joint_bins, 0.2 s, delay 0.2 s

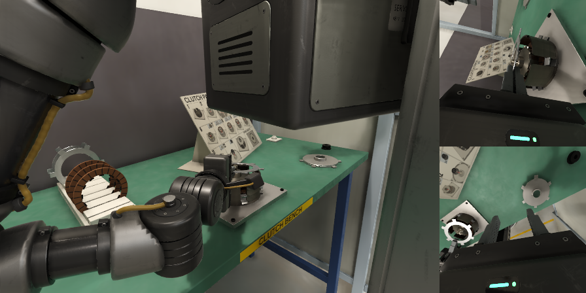R joints 117 41 -117 125 -72 12 -9, 442 -281 242, 0 0 -100, 0 -100 0, 58. L joints 7 40 -95 132 51 -14 92, 296 57 101, 72 -67 -18, -13 12 -98, 2. Torso joints 831. Base. Camera -177 302 328, 87 -40 -29, -43 -90 -4

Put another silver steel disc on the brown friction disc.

128 128 128 128 128 128 128 133 127 127 129 123 128 130 131 1 128 128 128 128
